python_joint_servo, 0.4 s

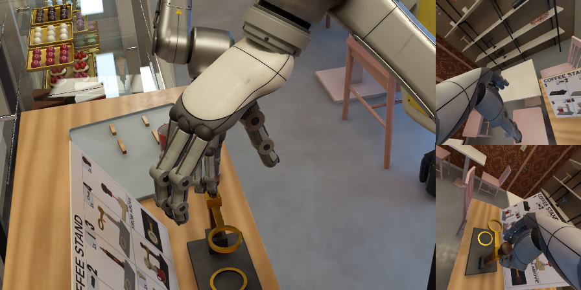R joints 101 87 -117 126 -104 24 -155, 474 -245 196, 0 0 -100, 77 64 0, 36, tips 14 24 135, 26 77 135, 7 77 136, -11 44 71. L joints 88 44 -43 105 66 -109 69, 663 93 506, 0 0 -100, -100 0 0, 104, tips 9 10 133, 25 -112 135, 7 -113 135, -11 -113 131. Torso joints 833. Base. Camera 921 519 899, -42 -69 -58, -83 56 -7
right.servo_j([1.755, 1.519, -2.049, 2.194, -1.813, 0.422, -2.700])
right.gripper.move(0.036)
right.move_thumb(0.014, 0.024, 0.135)
right.move_index(0.026, 0.077, 0.135)
right.move_middle(0.007, 0.077, 0.136)
right.move_ring(-0.011, 0.044, 0.071)
left.servo_j([1.538, 0.760, -0.755, 1.841, 1.149, -1.896, 1.206])
left.gripper.move(0.104)
left.move_thumb(0.009, 0.010, 0.133)
left.move_index(0.025, -0.112, 0.135)
left.move_middle(0.007, -0.113, 0.135)
left.move_ring(-0.011, -0.113, 0.131)
torso.move(0.833)
base.move(0.000, 0.000, 0.000)

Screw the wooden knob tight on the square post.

right.gripper.move(0.024)
right.move_thumb(0.015, 0.031, 0.135)
right.move_index(0.026, 0.071, 0.135)
right.move_middle(0.007, 0.071, 0.136)
